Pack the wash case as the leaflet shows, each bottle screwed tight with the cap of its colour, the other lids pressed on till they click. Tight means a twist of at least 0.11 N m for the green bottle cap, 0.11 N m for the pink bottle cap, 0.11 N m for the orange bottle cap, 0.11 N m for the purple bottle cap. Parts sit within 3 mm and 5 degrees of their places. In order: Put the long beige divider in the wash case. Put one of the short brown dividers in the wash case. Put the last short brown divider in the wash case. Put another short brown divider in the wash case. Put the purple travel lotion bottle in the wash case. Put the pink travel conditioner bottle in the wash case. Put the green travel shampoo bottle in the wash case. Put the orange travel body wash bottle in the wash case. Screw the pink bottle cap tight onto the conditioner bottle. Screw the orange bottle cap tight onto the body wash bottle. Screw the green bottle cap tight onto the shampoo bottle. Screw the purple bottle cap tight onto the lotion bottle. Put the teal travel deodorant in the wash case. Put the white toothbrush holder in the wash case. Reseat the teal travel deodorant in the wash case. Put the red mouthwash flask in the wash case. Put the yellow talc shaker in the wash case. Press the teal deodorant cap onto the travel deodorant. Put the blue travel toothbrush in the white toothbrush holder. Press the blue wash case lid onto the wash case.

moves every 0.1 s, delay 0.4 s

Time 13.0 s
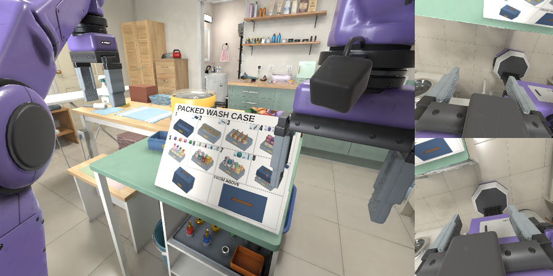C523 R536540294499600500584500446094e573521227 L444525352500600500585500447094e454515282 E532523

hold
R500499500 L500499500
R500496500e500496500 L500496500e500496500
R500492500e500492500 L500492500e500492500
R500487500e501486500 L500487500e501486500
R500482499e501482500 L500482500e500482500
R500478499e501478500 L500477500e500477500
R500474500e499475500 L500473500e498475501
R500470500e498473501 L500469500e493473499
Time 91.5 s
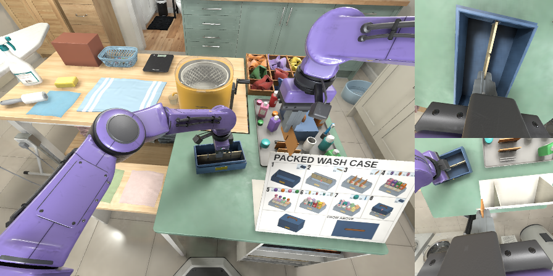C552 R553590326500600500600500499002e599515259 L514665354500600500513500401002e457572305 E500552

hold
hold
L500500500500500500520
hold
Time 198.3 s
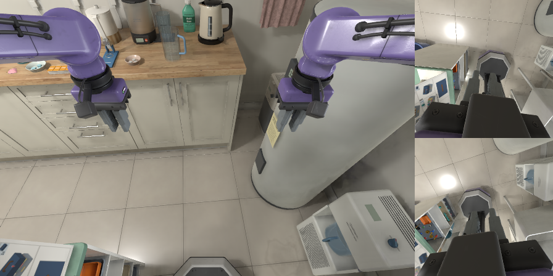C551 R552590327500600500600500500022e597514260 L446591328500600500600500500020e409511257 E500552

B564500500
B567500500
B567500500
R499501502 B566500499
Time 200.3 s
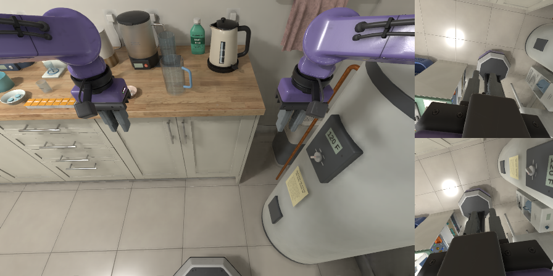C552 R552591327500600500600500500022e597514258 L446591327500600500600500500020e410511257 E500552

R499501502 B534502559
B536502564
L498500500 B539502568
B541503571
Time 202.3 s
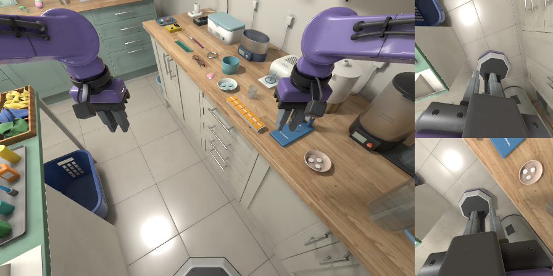C552 R552591327500600499600500500022e597514254 L446591327500600500600500500020e410511256 E500552

B537503564
R500499498 B535503558
B532503553
B528502547
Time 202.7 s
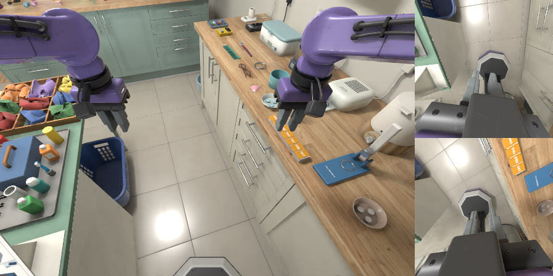C552 R552591327500600499600500500022e597514255 L446591327500600500600500500020e410511256 E500552

L501499499 B525502540
L501499499 B523502535
R501500498 B519502530
R501500499 B515501522
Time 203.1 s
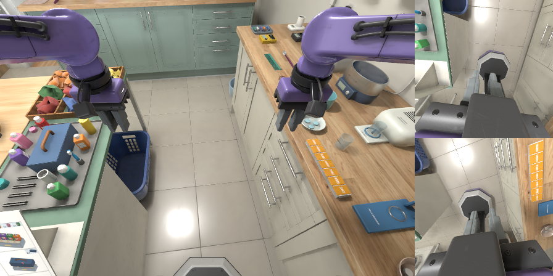C552 R552591327500600499600500500022e597514256 L446591327500600500600500500020e410511256 E500552

L501500499 B512501517
R502499498 B508501513
B504501507
L501499499 B504501503
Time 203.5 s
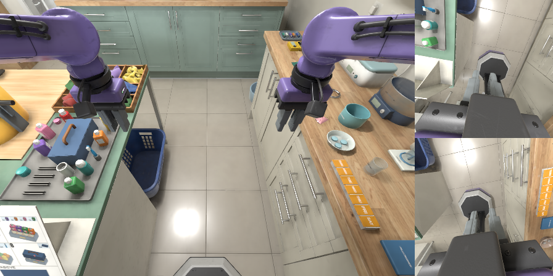C552 R552591327500600499600500500022e597514258 L446591327501600500600499500020e410511256 E500552

L501499499 B514501502
B529501501
B543501494
B552500490
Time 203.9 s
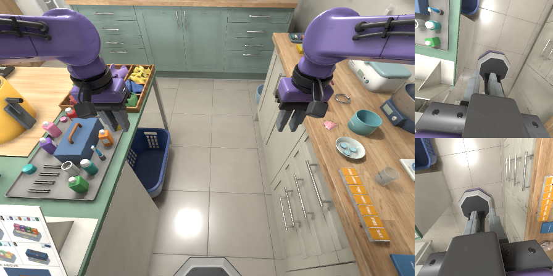C552 R552591327500600499600500500022e597514259 L446591327501600500600499500020e409511256 E500552

B557499489
B555499489
B547499491
B534499492
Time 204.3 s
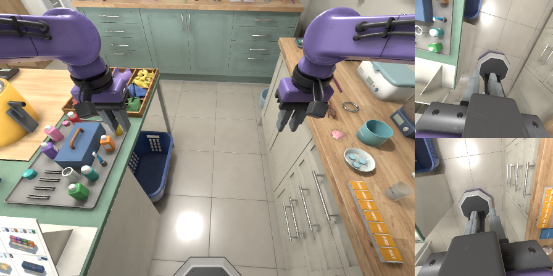C552 R552590327500600500600500500022e597514258 L446591328501600500600499500020e410511255 E500552

B518499493
hold
hold
hold
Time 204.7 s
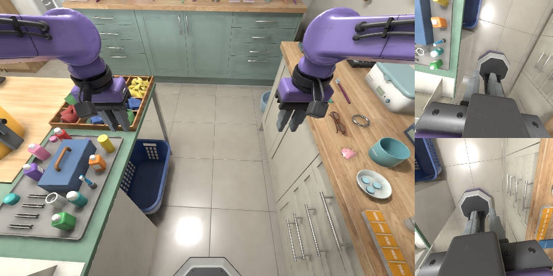C552 R552591327500600499600500500022e596514256 L446592327500600499600500500020e409511253 E500552

hold
hold
hold
hold
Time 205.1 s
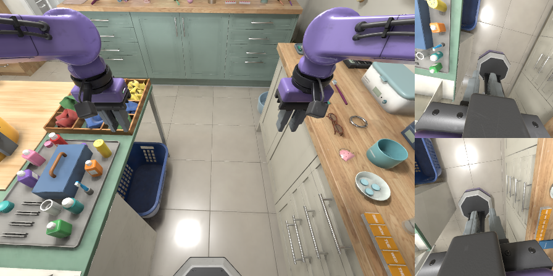C552 R552590327500600500600500500022e596514260 L446591328500600500600500500020e409511257 E500552

hold
hold
hold
hold
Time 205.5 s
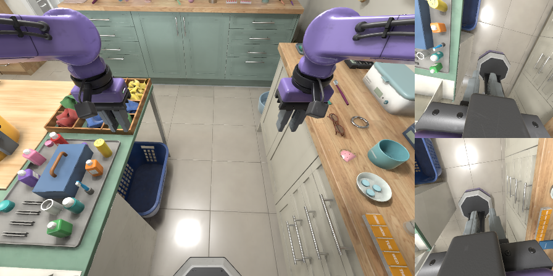C552 R552591327500600499600500500022e597514259 L446591327500600500600500500020e410511256 E500552

B501500500
B505500501
B514500503
B524500506
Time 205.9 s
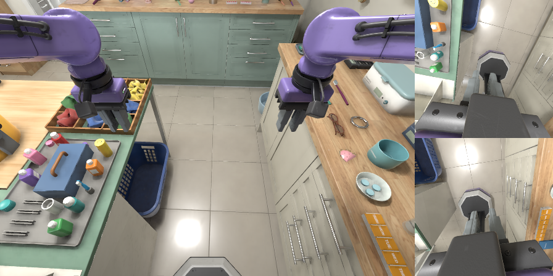C552 R552591327500600499600500500022e597514260 L446591327500600500600500500020e410511257 E500552

B533500508
B542500511
B550501513
B556501514
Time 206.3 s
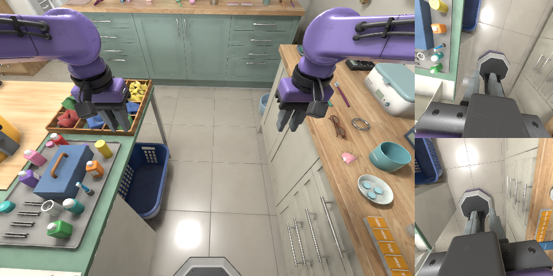C551 R552590328500600500600500500022e597514260 L446591328500600500600500500020e409511257 E500552

B561501514
B566501515
B569501517
B571501517
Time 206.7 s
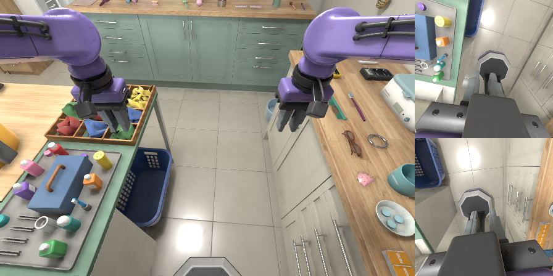C552 R552591327500600500600500500022e597514256 L446591327500600500600500500020e410511254 E500552

B571501518
B570501518
B567501516
B563501515
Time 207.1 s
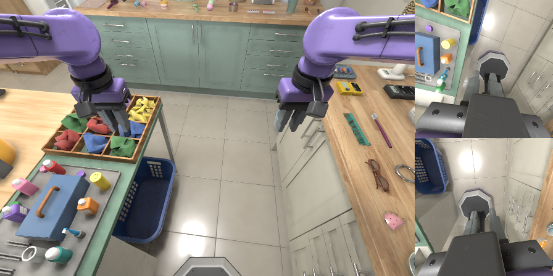C552 R552591327500600499600500500022e597514255 L446591327500600500600500500020e410511253 E500552

B558501514
B552501513
B545501511
B537500508
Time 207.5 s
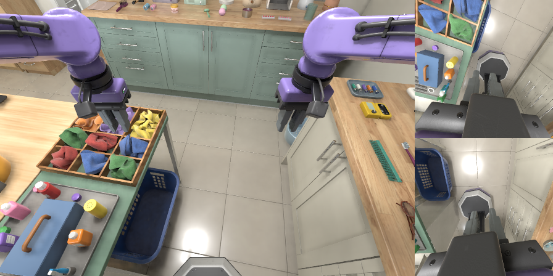C552 R552591327500600499600500500022e597514255 L446591327500600500600500500020e410511253 E500552

B528500505
B518500504
B508500504
B502500505
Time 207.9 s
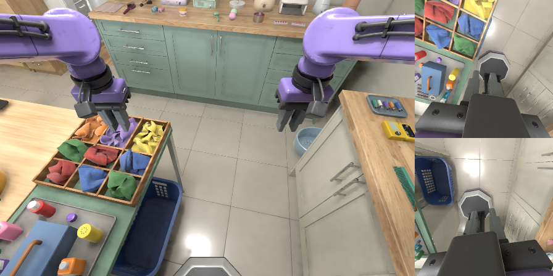C552 R552591327500600499600500500022e597514256 L446591327500600499600500500020e410511254 E500552

B499500511
B499500520
R499500501 B500500530
L498501501 B500500539
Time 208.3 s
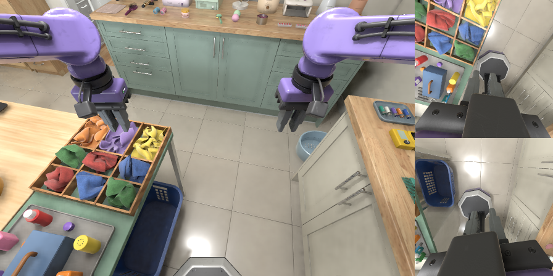C552 R552591327500600499600500500022e597514259 L446591327500600499600500500020e409511256 E500552

B500500547
B500500554
R499499499 B500500560
B500500566
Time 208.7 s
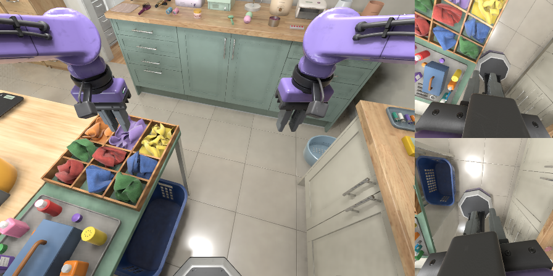C552 R552591327500600500600500500022e597514258 L446591327500600500600500500020e410511258 E500552

R499500500 B500500572
L499500500 B500500577
B500500580
B500500582
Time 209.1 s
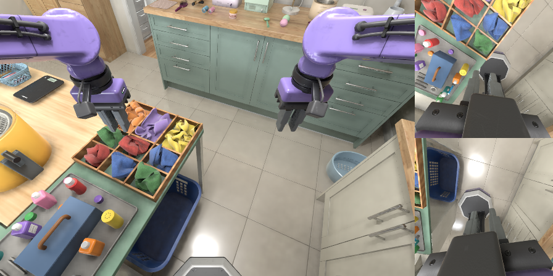C552 R552591327500600499600500500022e597514257 L446591327500600500600500500020e410511259 E500552

B500500584
B500500584
R500500500 B500500583
B500500582
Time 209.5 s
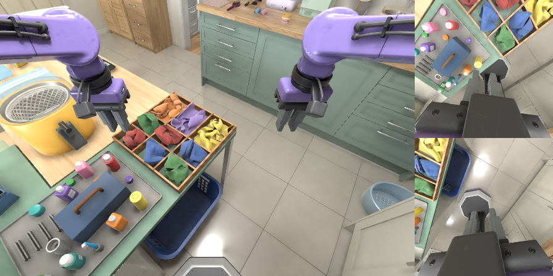C552 R552591327500600499600500500022e598514257 L446591327500600500600500500020e410511259 E500552

B500500580
B500500576
B500500570
B500500565
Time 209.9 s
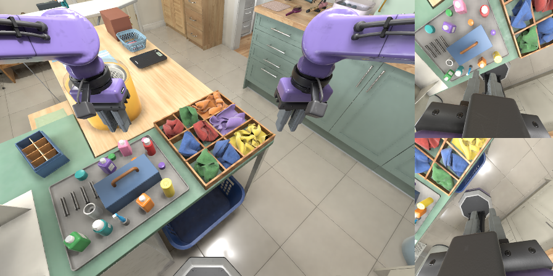C552 R552591327500600499600500500022e598514257 L446591327501600500600499500020e410511259 E500552

B500500559
B500500552
R501500499 L501500500 B500500544
B500500536
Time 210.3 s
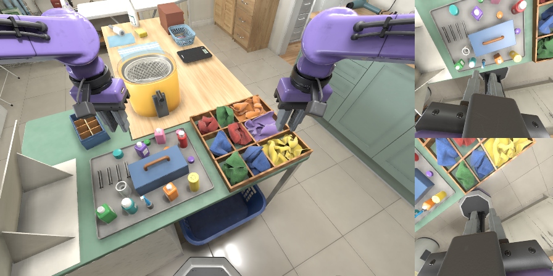C552 R552591327500600499600500500022e597514258 L446591327501600500600499500020e410511258 E500552

B500500527
L502499500 B500500518
R502500500 L502499501 B500500508
hold
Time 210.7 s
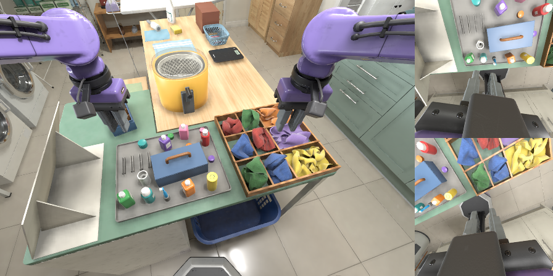C552 R552591327500600499600500500022e597514259 L446591327501600500600499500020e410511257 E500552

hold
hold
hold
hold
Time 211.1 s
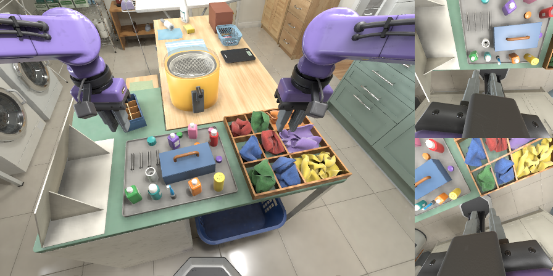C552 R552591327500600499600500500022e597514260 L446591327501600500600499500020e410511256 E500552

L502503505500503500540
L504506511500506500540
L507511520500510500540
L509514528500513500500
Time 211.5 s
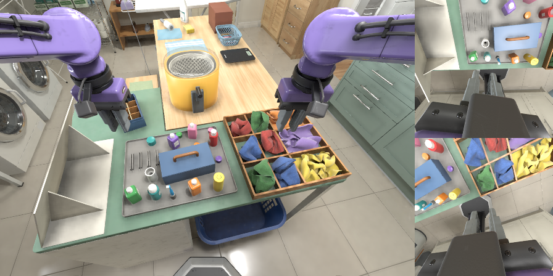C552 R552591327500600499600500500022e597514260 L446591328500600500600500500020e410511256 E500552

L511518534500517500500
L513520538501519500500
L515520539501520500500
L516519540501520500500
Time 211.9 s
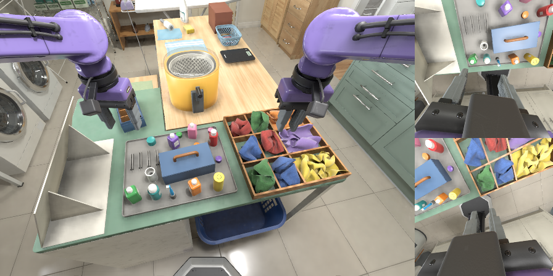C552 R552591327500600500600500500022e597514260 L448593332500600500600500492062e410512260 E500552

L516518540501520500500e512526538
L515519540501520500500
L514523538501519499500
L513528535501518499500
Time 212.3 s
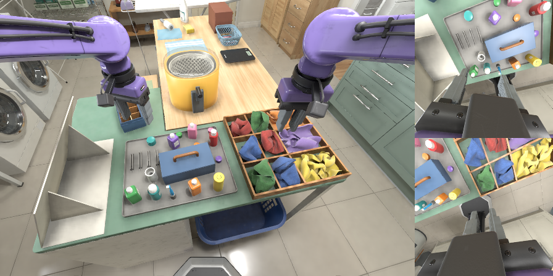C552 R552591327500600500600500500022e597514260 L452600345500600499596500471062e414518273 E500552

L513535531501514500500
L512541528501511500500
L512546524501509500500
L511548522501508500500
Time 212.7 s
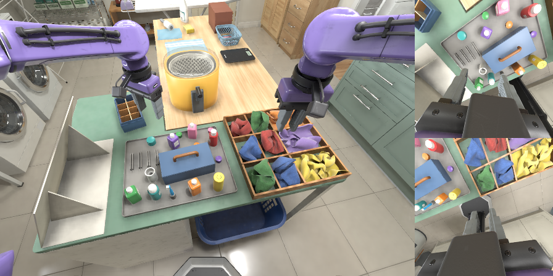C552 R552591327500600500600500500022e597514259 L458607358500600499586499449062e419527286 E500552

L510549518501507500500
L508549515501506500500
L505548509e507531513
L502544505
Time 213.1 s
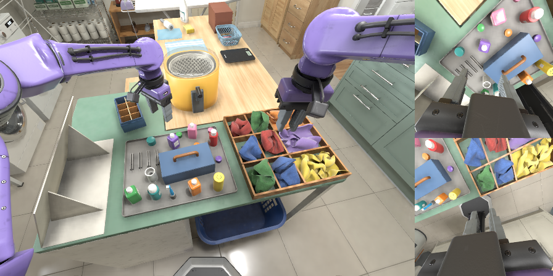C552 R552591327500600500600500500022e596514260 L462621367500600499578499438062e425538296 E500552

L501537501
L500528500
L501516500
L500507500
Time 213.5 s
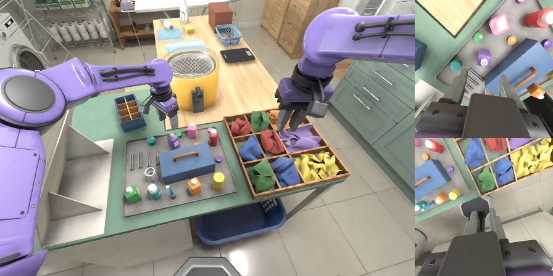C552 R552591327500600499600500500022e596514259 L464638372500600499574499433062e430549302 E500552

hold
hold
L500504500
L500509500500501500500
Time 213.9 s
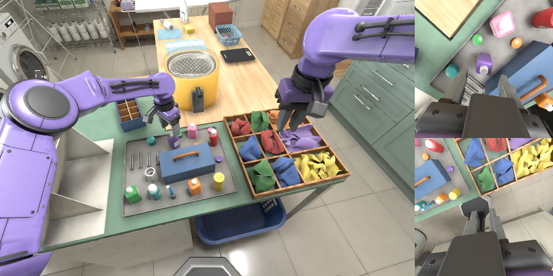C552 R552591327500600499600500500022e597514260 L465647372500600500574500433062e432555304 E500552

L500517500
L500522500
L500524500
L499524499
L499521499500501500500
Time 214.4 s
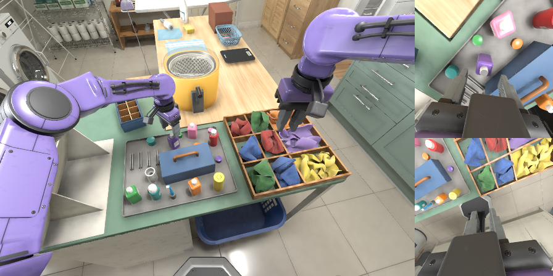C552 R552591327500600499600500500022e597514260 L465648373500600500574500433062e432556305 E500552

L499517499
hold
hold
L500501500
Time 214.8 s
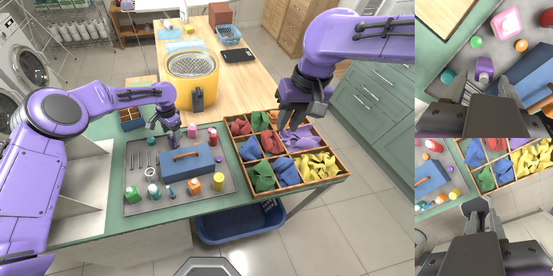C552 R552591327500600499600500500022e597514260 L464656372500600500574500432062e433561306 E500552

hold
hold
L500500500501500500460
L500500500501500500460
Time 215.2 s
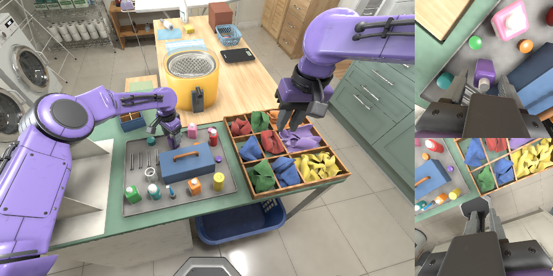C552 R552591327500600499600500500022e597514260 L464661372500600500573500432062e434564306 E500552

L500499500500500500460
L500499500500500500490
L500499500500500500490
L500500500500500500490
hold
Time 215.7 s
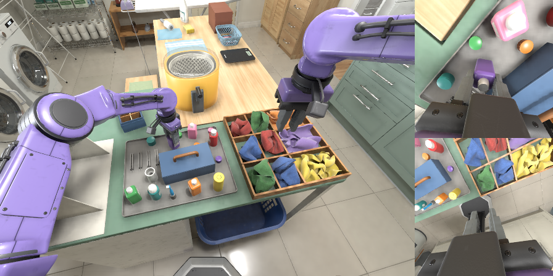C552 R552591327500600499600500500022e597514260 L464661372500600500573500432038e434563306 E500552

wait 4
L500492500
L500484500
L500471500
L499462499
L500453499e490474493
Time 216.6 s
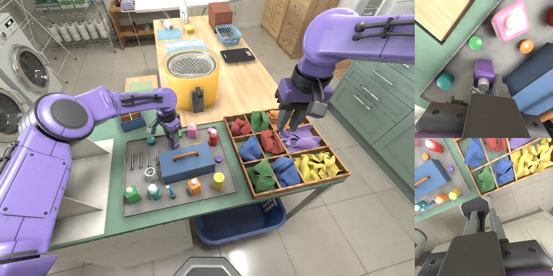C552 R552591327500600499600500500022e597514260 L464661372500600500573500432038e434564306 E500552

L500448499
L500446498500499500500
L498446494499497500500
L496448488499494500500
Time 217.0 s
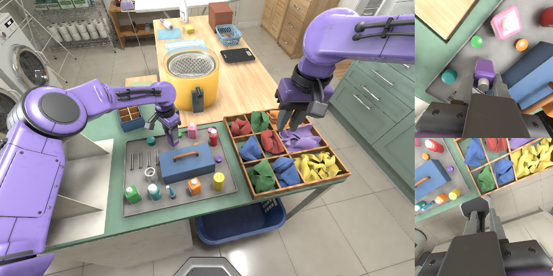C552 R552591327500600499600500500022e597514259 L464653372500600500573500432038e433558305 E500552

L494450481499490500500
L493451477500488500500
L493450476500487500500
L493450476499487500500e486468474
